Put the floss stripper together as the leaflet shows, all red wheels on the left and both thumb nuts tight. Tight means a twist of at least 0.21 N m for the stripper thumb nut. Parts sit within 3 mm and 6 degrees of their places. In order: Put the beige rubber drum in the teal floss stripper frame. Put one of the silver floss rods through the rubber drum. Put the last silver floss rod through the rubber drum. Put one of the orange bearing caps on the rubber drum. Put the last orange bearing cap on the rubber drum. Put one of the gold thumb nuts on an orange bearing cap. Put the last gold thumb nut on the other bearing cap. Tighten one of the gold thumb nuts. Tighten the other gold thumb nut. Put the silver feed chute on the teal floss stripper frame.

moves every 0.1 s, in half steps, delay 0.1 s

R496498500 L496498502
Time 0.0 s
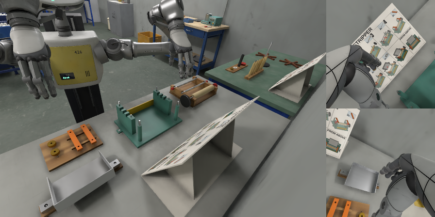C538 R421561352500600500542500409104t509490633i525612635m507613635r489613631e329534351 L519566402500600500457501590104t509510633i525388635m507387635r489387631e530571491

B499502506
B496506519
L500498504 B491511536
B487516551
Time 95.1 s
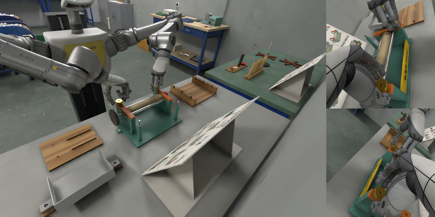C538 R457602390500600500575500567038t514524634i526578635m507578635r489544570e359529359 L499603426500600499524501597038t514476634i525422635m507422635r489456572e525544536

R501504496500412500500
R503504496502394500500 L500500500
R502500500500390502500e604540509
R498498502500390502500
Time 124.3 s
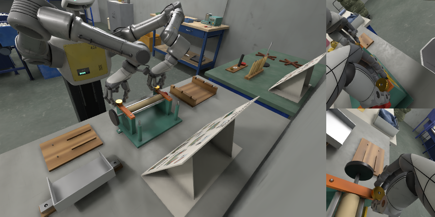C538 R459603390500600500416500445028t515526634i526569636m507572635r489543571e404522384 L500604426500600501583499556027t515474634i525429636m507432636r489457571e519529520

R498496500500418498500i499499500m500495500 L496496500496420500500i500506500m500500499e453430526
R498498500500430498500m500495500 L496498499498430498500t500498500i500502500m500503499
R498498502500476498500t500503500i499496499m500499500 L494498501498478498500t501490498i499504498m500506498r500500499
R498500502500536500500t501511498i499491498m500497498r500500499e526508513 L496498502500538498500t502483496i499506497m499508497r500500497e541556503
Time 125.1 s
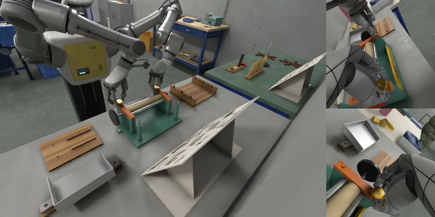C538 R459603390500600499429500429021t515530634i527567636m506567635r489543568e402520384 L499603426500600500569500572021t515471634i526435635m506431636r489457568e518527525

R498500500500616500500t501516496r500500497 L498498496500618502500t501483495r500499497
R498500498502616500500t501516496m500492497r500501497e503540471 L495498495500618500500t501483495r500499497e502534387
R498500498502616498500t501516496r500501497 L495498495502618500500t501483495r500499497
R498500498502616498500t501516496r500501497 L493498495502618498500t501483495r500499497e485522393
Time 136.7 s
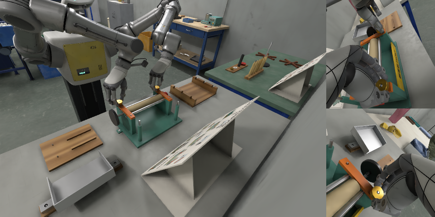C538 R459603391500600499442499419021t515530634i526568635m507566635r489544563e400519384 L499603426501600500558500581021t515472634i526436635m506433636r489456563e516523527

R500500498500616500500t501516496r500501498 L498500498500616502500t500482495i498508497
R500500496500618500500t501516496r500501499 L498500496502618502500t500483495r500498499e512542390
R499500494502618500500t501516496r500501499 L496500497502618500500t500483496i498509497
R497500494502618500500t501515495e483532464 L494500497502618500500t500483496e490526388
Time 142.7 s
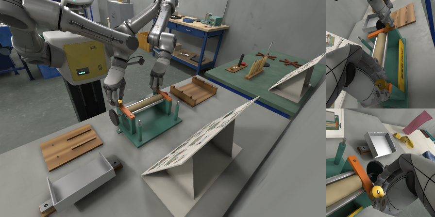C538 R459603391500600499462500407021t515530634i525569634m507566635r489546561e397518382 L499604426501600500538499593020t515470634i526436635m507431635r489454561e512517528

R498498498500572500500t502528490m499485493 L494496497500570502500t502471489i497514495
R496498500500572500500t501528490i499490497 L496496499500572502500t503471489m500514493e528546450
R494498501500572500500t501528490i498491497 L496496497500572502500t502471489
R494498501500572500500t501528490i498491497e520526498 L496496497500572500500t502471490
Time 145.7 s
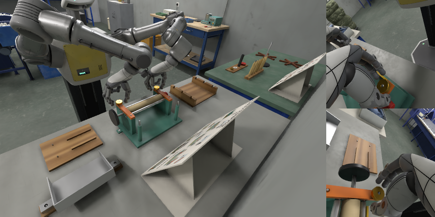C538 R459603390499600500404499473042t514522634i525580636m507580635r489543571e406526383 L499603426499600500596501528041t514478634i526421635m506420635r489456571e525541515

Le520566498
Le518566496
Le515568492
Le513570488
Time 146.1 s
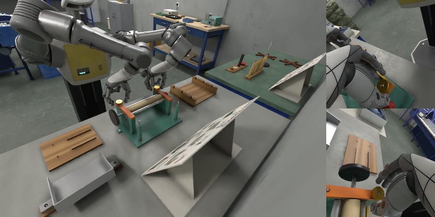C538 R459603390499600500404499473042t514522634i525580636m507580635r489543571e406526383 L499603426499600500596501528041t514478634i526421635m506420635r489456571e529554516

R498494500t500499500i500501500m500501500 L496496500t500501500i500499500m500499500e510568485
R498480500e502484516 L496482502e504542487
R496464499500498500500e497470525 L496464500e501508490
R493442491498492500500e488468520 L491444491500494498500
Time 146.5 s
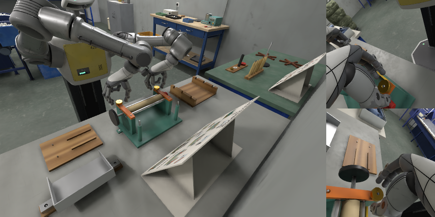C538 R460601390499600500404499472043t514521634i526580636m507581635r489543571e405524384 L499601426499600500596501528043t514479634i526420635m507420635r489456571e531566515

R486436471500482498500e476470505 L484438472500482498500
R474462439500466500500e460478487 L474460439500464500500
R463488410500448500500e448486470 L465486410500448500500
R458500392500438500500e433488460 L460498392500438500500
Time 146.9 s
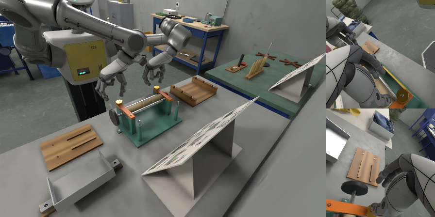C538 R456591381499600500411499454044t514521634i525581636m507581635r489543571e399517385 L496592417500600500589500546043t514479634i526420635m507420635r489456571e530561510

R456502387498434500500 L456498387498434500500
R454502389498434498500 L454498387498434498500
R454500391498434498500 L452500389498434498500
R454500391498432498500 L450500391496432499500
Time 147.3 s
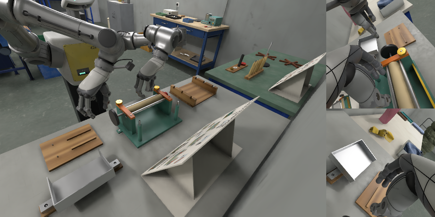C538 R446592354500600500449500414044t514521634i525581636m507581635r489543571e376515373 L486591389499600502551499586043t514479634i526420635m507420635r489456571e525556491

R456500393498432500500 L450500391496432499500
R456500393498434498500 L452500389496432499500
R456498391498434498500 L456500387496432497500e437478395
R454498389498434498500 L456500389496434497500e422478389
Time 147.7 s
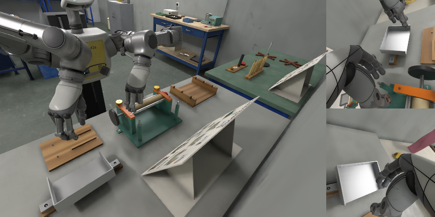C538 R437592330499600500497500400044t514521634i525581636m507581635r489543571e353520364 L477592364499600501502499600043t514479634i526420635m507420635r489456571e514550470

R456496389498434498500 L456500391496434497500
R460496390500434496500 L458500390498434496500
R463502396500436496500 L461502394498436498500
R462514406498444496500 L464514408498442496500
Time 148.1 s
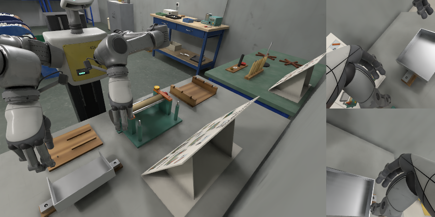C538 R429592309499600501539501408044t514521634i525581636m507581635r489543571e338528359 L469592343499600501461498592043t514479634i526420635m507420635r489456571e498548452

R469530425498454496500 L473534427496454497500
R482556454498470496500 L484564454496470497500e425540445
R493580479498484498500 L493586477498484498500
R501588494 L499592494498494498500
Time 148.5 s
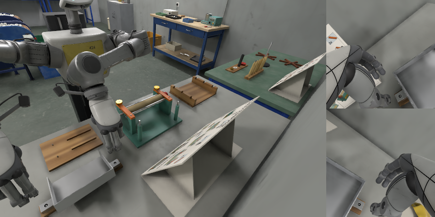C538 R423601295500600500564500423044t514521634i525581636m507581635r489543571e331540355 L463602328500600501435499576043t514479634i526420635m507420635r489456571e477552435

R504580501500498498500e510532487 L498586502498498498500
R500560504e509522491 L499562504
R497538504 L499538504
R498516502 L499516504
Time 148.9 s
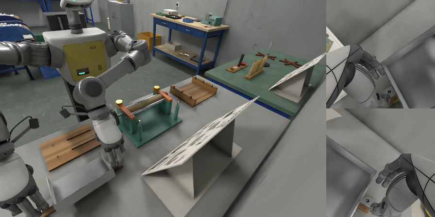C538 R423618294500600500566500425044t514521634i525581636m507581635r489543571e331547352 L463618328500600500434501575043t514479634i525420635m507420635r489456571e477563433

R500502502 L497506504
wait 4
R500496504 Li501500501
R503496506
hold
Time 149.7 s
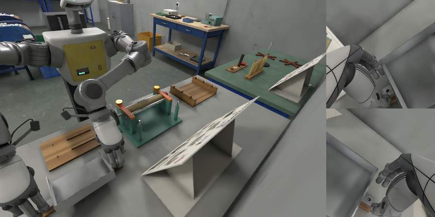C538 R423618294501600500566500425044t514521634i525581636m507581635r489543571e332548352 L463619328500600499434501575043t514479634i525419635m507420635r489456571e477564433

R500498504
hold
hold
R499508504 L499510504i501501499
R499524506 L499522504
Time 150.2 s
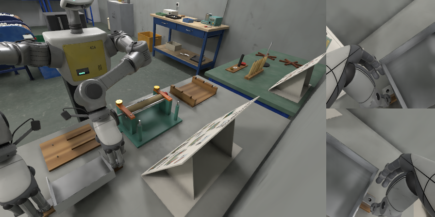C538 R423618294501600500566500425044t514521634i525581636m507581635r489543571e332548352 L463619328500600499434501575043t514479634i525419636m507420635r489456571e477564433

R501536508 L500532504
R501538506t500501500i500498500 L501536506t500499500i501500500
R499534504t501505500i500495500m500496500 L501534506t501496500i500504500m500503500
R499530504i500494500 L500528504t501495500m500504500e491514493
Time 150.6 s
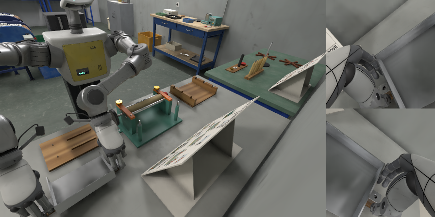C538 R423625295500600500566500425043t514521634i525580636m507581635r489543571e332550351 L464625328500600500434501575043t514479634i526420635m507420635r489456571e478567433

R500518504t501505500i500494500m500495500 L498518502t501495500i500504500m500504500e489510493
Rt501504500i500494500m500495500 Lt501496500i500504500m500504500
Rt501504500i500494499 Lt501496500i500504500m500504500
Rt501504500i500494499m500495500 Lt501496500i500504500m500504500
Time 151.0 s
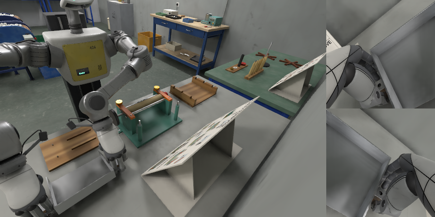C538 R423630295501600500566500425031t515527634i525573636m507575635r489543571e333551351 L464630328500600499434501575033t515473634i525425635m506424635r489456571e478569433

Rt501504500i500494500m500495500 Lt501496500i501504500m500504500
Rt501504500i500499500m500501500 Lt501496500i501504500m500504500
R499498504t500502499i500499499m500499499 Lt501496500i501504500m500499500
Rt501510497i499495498m499495498r500500499 L499498504t500501500i500505500
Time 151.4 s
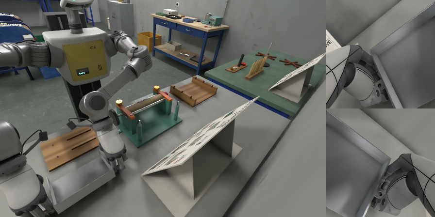C538 R423630295501600500566500425025t515530634i526570636m507573636r489543571e333551351 L464630328500600499434501575024t515469634i526430635m507428635r489456571e478569433

Rt502519494i498489497m499489497r500500497 Li500502500
Rt503528490i498484495m499485494 Lt501491498i499504499m500505499r500500499
Rt503527490r500500497 Lt502479494i499509497m500510497r500500497
Rt502526490r500500497 Lt503469489i498514495m500514495
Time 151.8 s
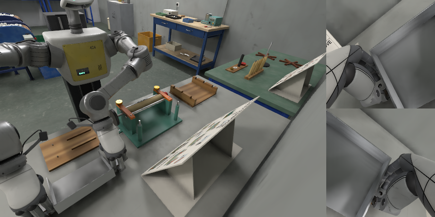C538 R423630295501600500566500425022t516533633i526570636m507573636r489543568e333551351 L464630328500600499434501575023t515469634i525431636m507428635r489456571e478569433

Rt502526490r500500497 Lt503469489r500500497
Rt502525490r500501497 Lt503469488r500500497
R499492504t502525491r500501497 L497494504t503470488r500500497
R499484504t502525491r500501497 L497486504t503470488r500500497
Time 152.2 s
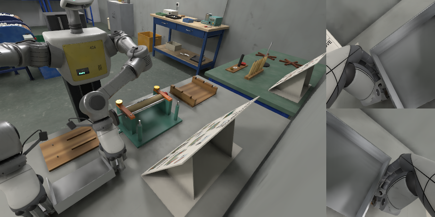C538 R423630295501600500566500425021t516534633i526570636m507573636r489544565e333551351 L464630329500600500433500575023t515468635i525431636m507428635r489456567e478569433

R499474504t502525491r500501497 L498474502t503472489r500499497
R499460504t502525491 L499460504t503472489r500499497
R500460504t502526490m500490496r500501499 L497458504t503472489m499511496r500499497
R500472504t502526490r500502499 L498470502t503472489
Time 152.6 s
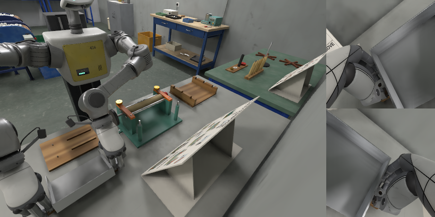C538 R423626295501600500566500425018t516534633i526568635m506569634r489545561e332550351 L464626329500600500434500575018t516466634i525432635m507431634r489455563e478567433

R502484504t502526490 L502484502t503472489r500499498
Rt502526490 Lt503472489
Rt502526490m499491497 L500494504t503472489r500499499
Rt502526490 Lt503472489
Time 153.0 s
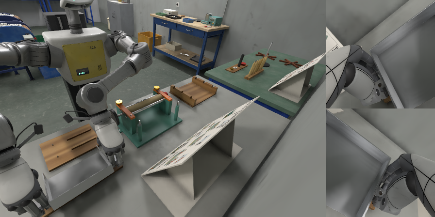C538 R423623295500600500566500424018t516534633i526568635m507569634r489547560e331549352 L463623329500600500434500575018t516466634i525432635m507431634r489454561e478565433

Rt502526490 Lt503472489m499512495
R500492504t502526489 L498492502t503472489
R500486504t502526489 L500486502t503472489
R500474504t502526490 L500474504t503472489
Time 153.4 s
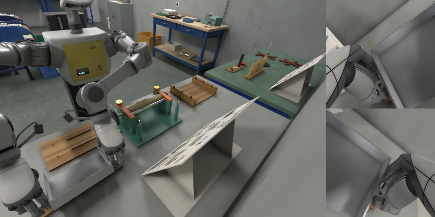C538 R423622295501600500566500425018t516534633i526569635m506569634r489547560e331549352 L463622329500600500434500575018t516466634i525432635m506431634r489454560e478565433

R500460504t502525490m500490496 L500460504t503472489
R501444506t502525490 L500446504t502472489
R501434506t502525490e503480506 L500434504t502472489e482466498
R503428508498498498500t502526490e503476508 L503426506498500498500t502472489
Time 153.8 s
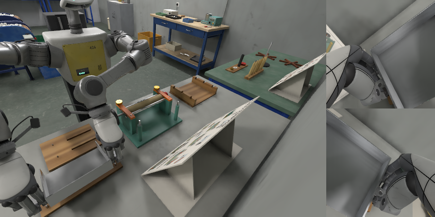C538 R423615295501600500566499425018t516534633i526569635m507569634r489547560e330547352 L464615329500600500434500575018t516466634i525432635m506431634r489454560e478561434

R508426513t502526490 L507424511t502472489
R517430526t502526490 L517430522t502472489
R531440536t502525490 L528440535t502472489
R542456547t502525490 L538456548t502472489
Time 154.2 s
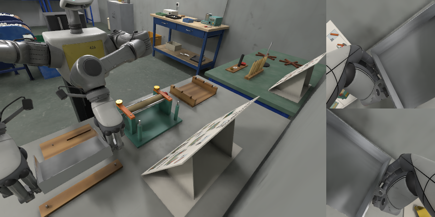C538 R425600297502600499566498425018t516534633i526569635m507569634r489547560e330541355 L466600330501600499434502575018t516466634i525432635m506431634r489454560e479552436

R549472554498500500500t502526490 L547474555t502472489
R550484558t502526490 L550488558500500498500t502472489e556488543
R552492558t502526490 L548496559t502472489i498513496e554490546
R550496558t502526490 L547498557500500500500t502472489e552498544
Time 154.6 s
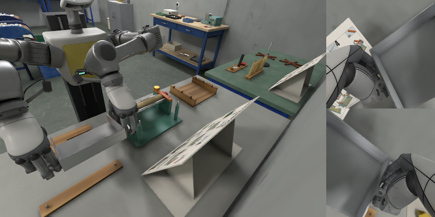C538 R436594309502600498566497425018t516534633i526569635m507569634r489547560e337535356 L476594343502600498434503575018t516466634i525432635m506431634r489454560e494547449

R552494558t502526490 L549502556t502472489e552502548
R552496558t502526490 L549500556t502473489
R552496558t502526490e547482506 L552500558t502473489
R552496558500498498500t502526490 L552500558t502473489
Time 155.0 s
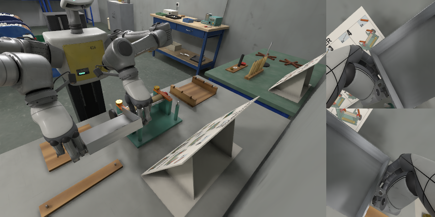C538 R447594320502600498566497425018t516534633i526569635m507569634r489547560e345531357 L487594354502600498434503575018t516466634i525431635m506431634r489454560e506547460

R552494560t502526490 L552498558500500500500t501473489
R552498558t502526490m500491497 L551498556t501473489
R552498558498500500500t502526490 L551498556500500498500t501473489e535502552
R552498558t502526490 L551498556t501473489e531498555
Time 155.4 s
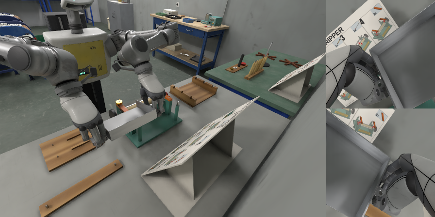C538 R456594331502600498566497425018t516534633i526569635m507569634r489547560e353529359 L497594365502600497434503575018t516466634i525431635m506431634r489454560e513547470

R550496558t502526489 L552496558t501473489e529500557
R550498558500500498500t503526489 L550494558t501473490e527502557
R552496558t503526489 L550494558t501473490e525502555
R552498558t502525490m499490496 L549496556t501473489
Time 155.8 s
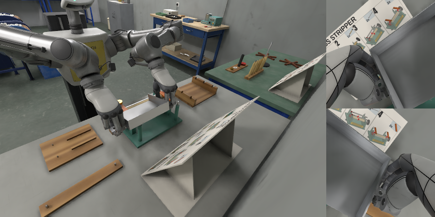C538 R468594343503600497566496425018t516535633i526569635m507569635r489547560e364526362 L508594376503600497434504575018t516466634i525431635m506431634r489454560e520547483

R549498556t502525490 L547498557t501473489
R547496555t503525490 L547500557t501473489
R547494551498498498500t503525490e555494523 L545500555498500498500t501473489
R537504542t503525490 L536508546t501473489
